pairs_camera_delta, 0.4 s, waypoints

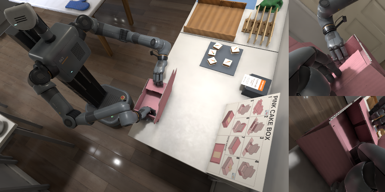R 34 139 991, 50 56 66, 38 -83 41, 4, tips 14 41 122, 25 61 123, 6 61 123, -14 60 121. L 97 -96 1032, 16 80 57, 40 -59 70, 42, tips 17 -18 124, 26 -77 125, 6 -76 125, -15 -76 121. Base. Camera 1768, -17 -43 -89

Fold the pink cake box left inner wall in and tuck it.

R: position x=+0 y=-1 z=+0 rotation rx=-0.1 ry=-0.2 rz=-0.1 grip=-4 thumb thumb_x=+6 thumb_y=+31 thumb_z=-17 index index_x=-2 index_y=-19 index_z=-9 middle middle_x=+0 middle_y=-6 middle_z=-2 ring ring_x=+0 ring_y=-4 ring_z=-1 | L: position x=+1 y=+3 z=+2 rotation rx=+6.4 ry=+1.6 rz=-3.6 grip=-1 thumb thumb_x=+0 thumb_y=+0 thumb_z=+0 index index_x=+0 index_y=+2 index_z=+0 middle middle_x=+0 middle_y=+0 middle_z=+0 ring ring_x=+0 ring_y=+0 ring_z=+0 | base forward=+0 left=+0 turn_left=+0.0
